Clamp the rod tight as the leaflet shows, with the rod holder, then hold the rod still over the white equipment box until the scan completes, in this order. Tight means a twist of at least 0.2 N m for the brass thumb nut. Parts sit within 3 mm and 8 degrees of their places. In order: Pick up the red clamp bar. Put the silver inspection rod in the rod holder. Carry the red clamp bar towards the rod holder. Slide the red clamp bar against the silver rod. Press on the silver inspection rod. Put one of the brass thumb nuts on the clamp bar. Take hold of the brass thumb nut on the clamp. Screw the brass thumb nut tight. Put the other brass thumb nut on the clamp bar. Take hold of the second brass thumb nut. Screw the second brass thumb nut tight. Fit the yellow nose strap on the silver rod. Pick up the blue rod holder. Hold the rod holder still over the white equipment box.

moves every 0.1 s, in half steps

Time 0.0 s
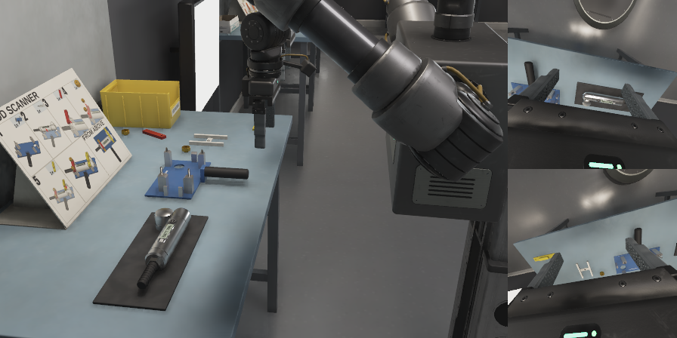C525 R521595615500600500483500402110e580507630 L508601514500600500483500402110e502510455

hold
hold
Re496496503 L500502500e496498503
R500502500e495492506 Le493494505
Re491488509 Le490490506
Re490486511 Le487490507
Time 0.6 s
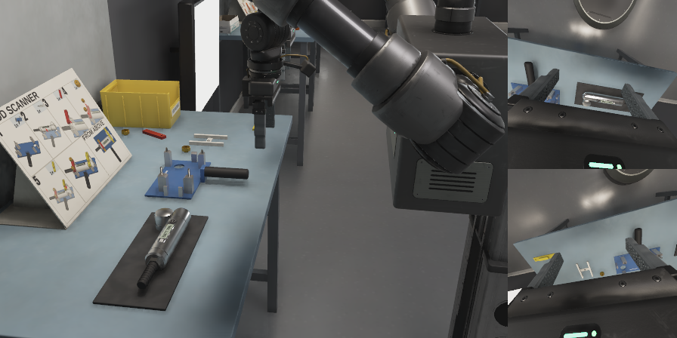C525 R521595615500600500483500401110e579506631 L508601514500600500483500401110e501509456

Re487482512 Le487486509
Re487480512 Le486486511
Re486478511 Le486484511
Re486478511 Le486486511
Re485478512 Le486486511
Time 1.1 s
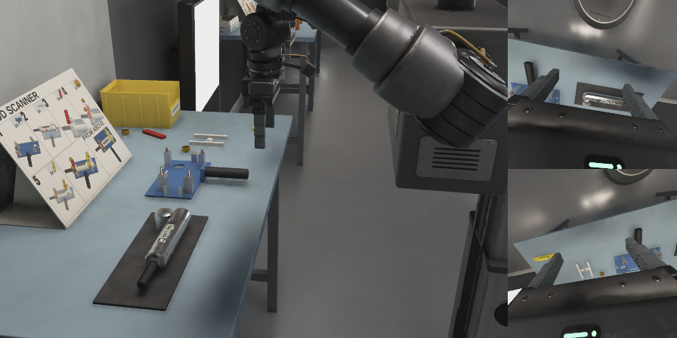C525 R521595615500600500483500401110e576501634 L508601514500600500483500402110e497506458

Re486480511 Le487486512
R501498498e487482509 Le488486510
Re489484508 L501498498e491488509
Re490488506 Le493490505
R500498500
